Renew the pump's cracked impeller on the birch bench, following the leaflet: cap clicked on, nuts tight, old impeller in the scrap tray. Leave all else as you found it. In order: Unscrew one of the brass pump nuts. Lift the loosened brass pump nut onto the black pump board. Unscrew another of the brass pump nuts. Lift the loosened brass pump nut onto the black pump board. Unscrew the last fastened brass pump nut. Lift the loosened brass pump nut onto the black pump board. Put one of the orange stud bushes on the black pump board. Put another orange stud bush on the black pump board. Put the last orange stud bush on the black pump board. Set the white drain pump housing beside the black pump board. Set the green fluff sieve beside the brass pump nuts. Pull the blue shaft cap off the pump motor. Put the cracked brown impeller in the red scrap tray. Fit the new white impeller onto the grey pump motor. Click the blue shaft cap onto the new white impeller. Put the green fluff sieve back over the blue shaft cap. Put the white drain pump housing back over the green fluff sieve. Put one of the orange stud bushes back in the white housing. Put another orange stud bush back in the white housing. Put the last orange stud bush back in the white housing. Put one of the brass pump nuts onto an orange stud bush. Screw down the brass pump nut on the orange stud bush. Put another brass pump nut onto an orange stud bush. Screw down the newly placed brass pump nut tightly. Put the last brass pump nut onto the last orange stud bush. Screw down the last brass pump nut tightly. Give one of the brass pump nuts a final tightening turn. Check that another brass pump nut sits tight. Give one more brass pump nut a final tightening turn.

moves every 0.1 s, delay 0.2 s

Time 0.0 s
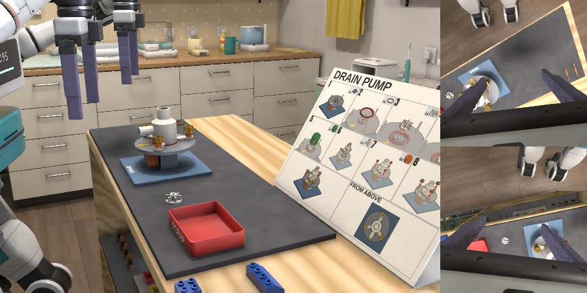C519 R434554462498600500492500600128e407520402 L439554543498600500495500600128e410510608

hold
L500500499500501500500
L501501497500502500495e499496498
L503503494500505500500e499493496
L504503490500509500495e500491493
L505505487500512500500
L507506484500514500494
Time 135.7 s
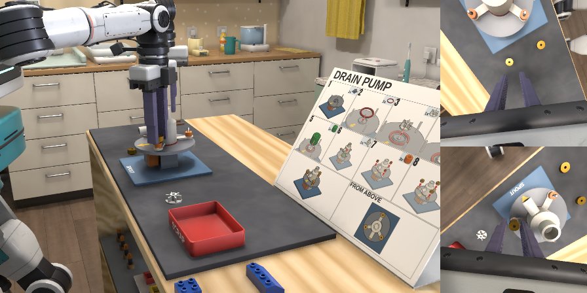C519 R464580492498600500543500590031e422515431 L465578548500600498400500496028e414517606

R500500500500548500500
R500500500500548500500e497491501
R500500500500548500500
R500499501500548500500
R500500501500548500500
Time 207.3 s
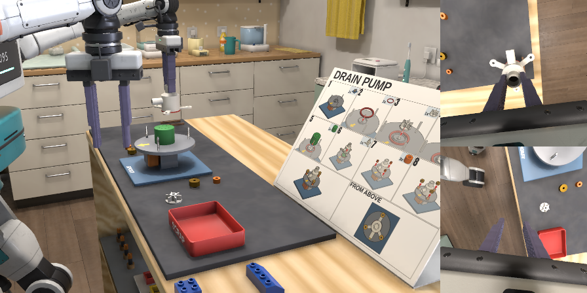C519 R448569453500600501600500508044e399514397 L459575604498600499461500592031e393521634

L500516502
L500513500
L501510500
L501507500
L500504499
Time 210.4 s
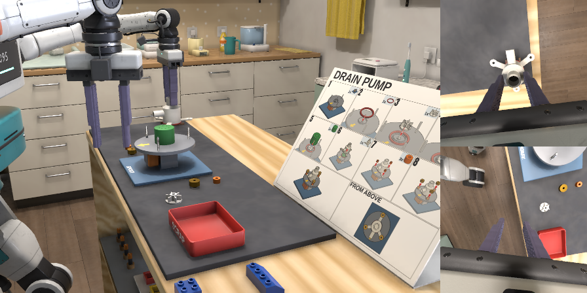C519 R448569453500600501600500508044e399514397 L459585606498600499460500592046e391526636

L500479498
L500476495500500500505
L501480484
L502487472500500500504
L502494467e512491487
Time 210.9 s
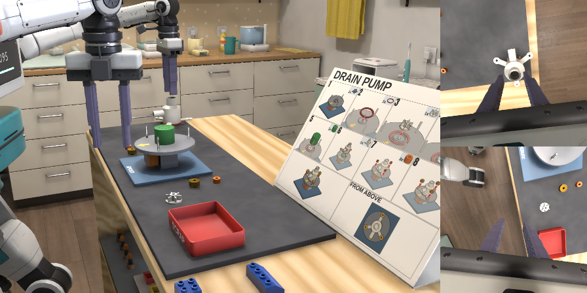C519 R448569453500600501600500508044e399514397 L459575605498600499460500592046e392522634

L502497466
L502497466
L503497466500500500504
L502497466
L501498466499500500506
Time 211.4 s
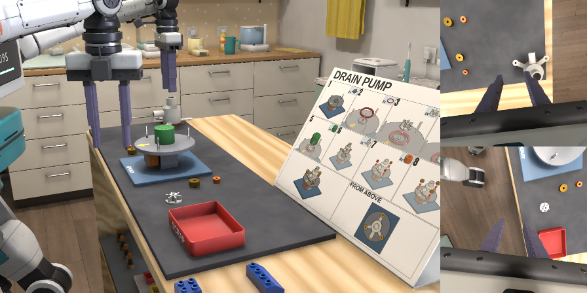C519 R448569453500600501600500508044e399514397 L460571588498600500460500592050e399519627

L502498465
L503499465
L503498466
L503497466500500500504
L503496467e512492477
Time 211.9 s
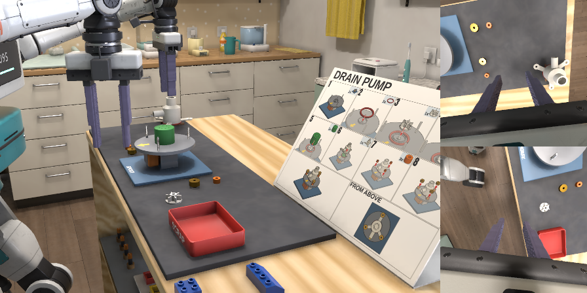C519 R448569453500600501600500508044e399514397 L461570569498600499460500592056e406517618

L503497467
L502497466
L502498465
L502499466
L502500467499500500505
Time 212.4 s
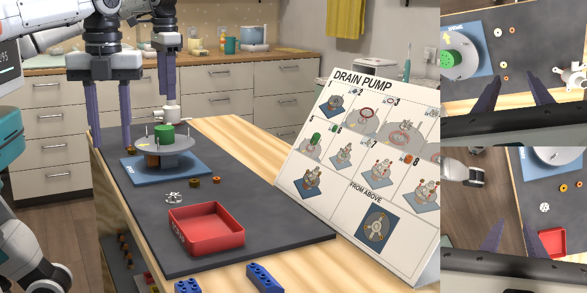C519 R448569453500600501600500508044e399514397 L463568550498600500460499592060e413514605

L502501466
L502501465
L502501464
L502501465500500499505
L502501466500500499497
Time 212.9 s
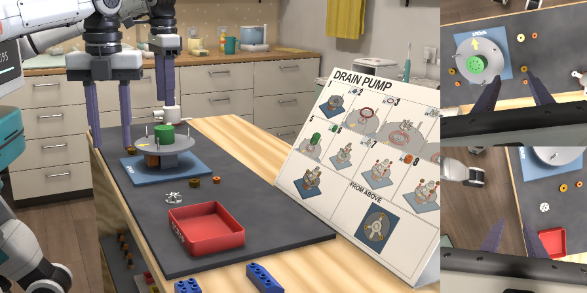C519 R448569453500600501600500508044e399514397 L464568530497600499460500592060e418513589

L502502466
L502506467
L502510471500501500507
L502518481
L501524492
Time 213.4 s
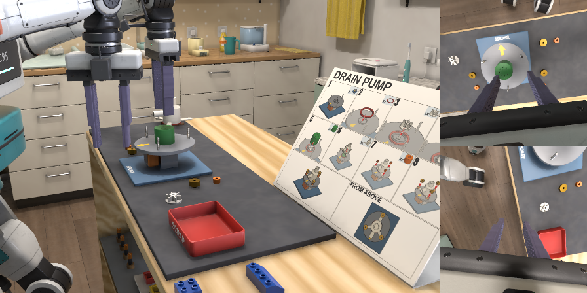C519 R448569453500600501600500508044e399514397 L465569511498600499460500592062e420514571

L500523499
L500518501
L500512500
L500507500
L500503500
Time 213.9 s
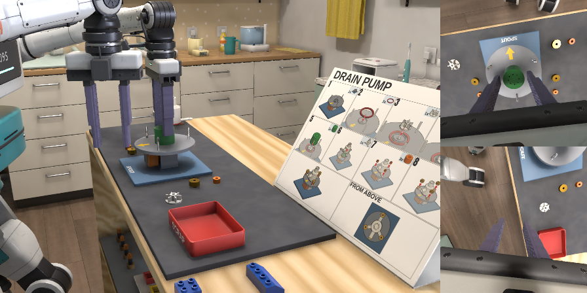C519 R448569453500600501600500508044e399514397 L465580506497600499461500592062e421519567

hold
hold
L500500500500500500497
hold
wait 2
L500500500500500500497
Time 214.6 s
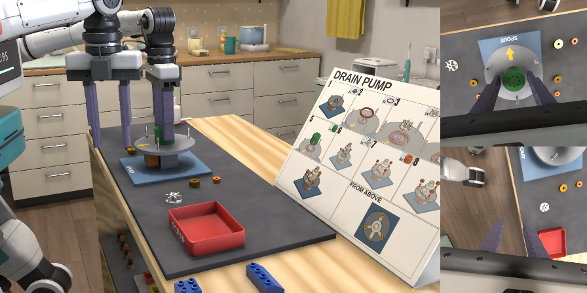C519 R448569453500600501600500508044e399514397 L465582506498600499461500592062e421520568

hold
L500500500500500500497
hold
L500500500500500500497
hold
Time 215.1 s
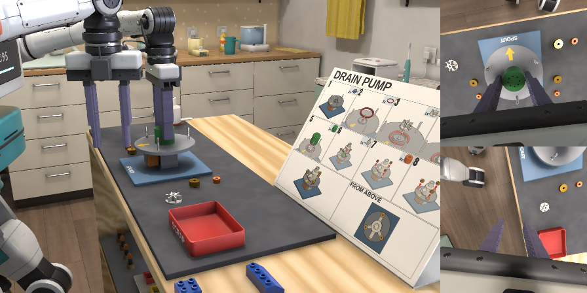C519 R448569453500600501600500508044e399514397 L465582506498600499461500592053e421520568

L500500500500500500497
hold
L500500500500500500497
hold
L500499500
L500498500
L500495500
L500492500
